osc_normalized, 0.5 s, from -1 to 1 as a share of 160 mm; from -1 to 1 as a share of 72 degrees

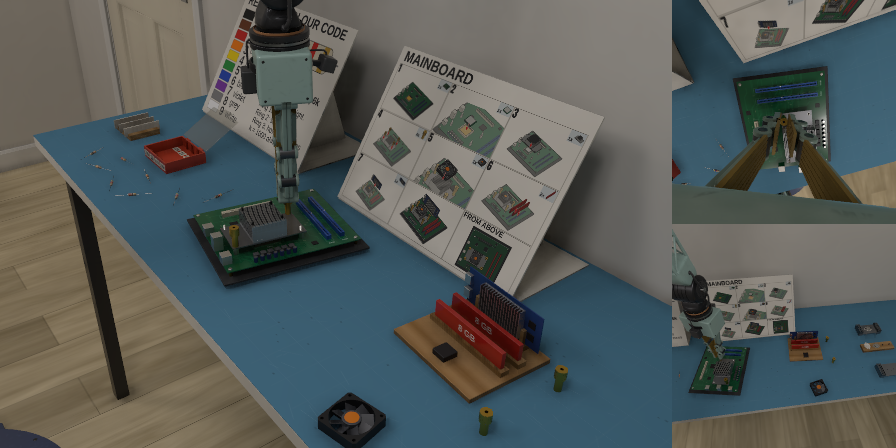R 636 -255 91, 0 -1 -100, -46 -89 1, 13. Camera 75 -1125 632, 52 68 -51, 79 -61 0

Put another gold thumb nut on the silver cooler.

[0.003, 0.003, -0.006, 0.001, -0.002, -0.362, 0.96]
